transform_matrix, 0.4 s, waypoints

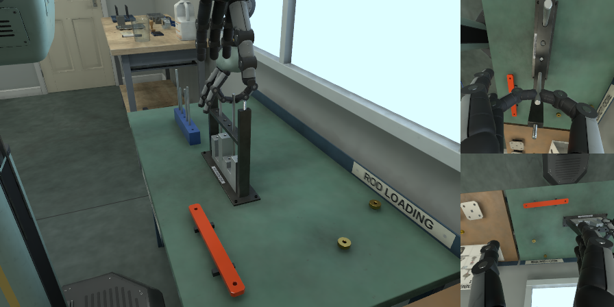R 395 -366 440, 0 0 -100, 0 100 0, 126, tips 0 -75 145, 23 74 147, 0 74 147, -23 74 147. L 510 -83 255, -6 0 -100, 100 0 -6, 2, tips 0 12 129, 23 -77 145, 0 -8 130, -23 -78 145. Base. Camera 213 -847 570, 31 81 -49, 93 -36 -1
right matrix: -1.000 0.001 -0.002 0.395 0.001 1.000 0.001 -0.366 0.002 0.001 -1.000 0.440; gripper: 0.126; thumb: 0.000 -0.075 0.145; index: 0.023 0.074 0.147; middle: 0.000 0.074 0.147; ring: -0.023 0.074 0.147
left matrix: 0.003 0.998 -0.062 0.510 1.000 -0.003 0.001 -0.083 0.001 -0.062 -0.998 0.255; gripper: 0.002; thumb: 0.000 0.012 0.129; index: 0.023 -0.077 0.145; middle: 0.000 -0.008 0.130; ring: -0.023 -0.078 0.145
base: 0.000 0.000 0.000

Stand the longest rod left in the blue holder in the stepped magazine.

right matrix: -1.000 0.001 -0.003 0.395 0.001 1.000 0.000 -0.365 0.003 0.000 -1.000 0.440
left matrix: 0.002 0.998 -0.062 0.510 1.000 -0.002 0.002 -0.082 0.001 -0.062 -0.998 0.246; gripper: 0.000; thumb: 0.000 -0.004 0.118; index: 0.023 -0.077 0.146; middle: 0.000 0.017 0.110
